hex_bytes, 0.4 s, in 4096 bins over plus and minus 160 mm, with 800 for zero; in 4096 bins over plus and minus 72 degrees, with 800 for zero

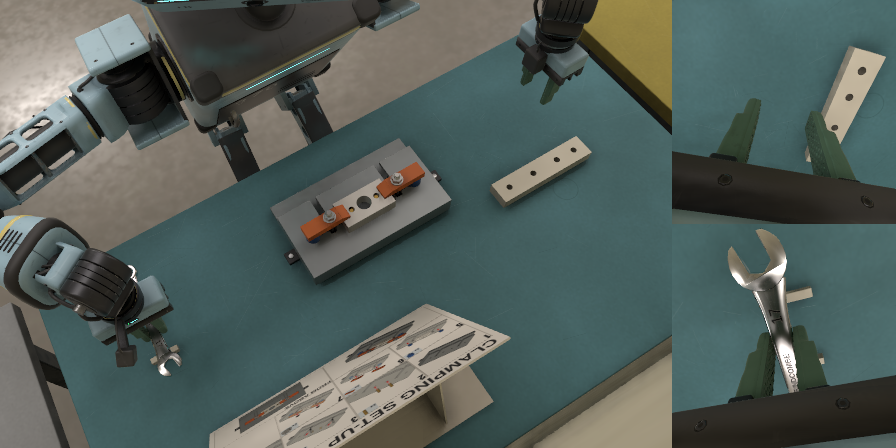R -360 929 265, 2 100 -3, -87 0 -49, 18. L 305 870 681, 0 100 0, 53 0 -85, 42. Base. Camera 1002, -6 90 43, 100 6 0

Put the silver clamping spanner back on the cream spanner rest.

804877A498048007E1EC98008008008008008009D1800800800
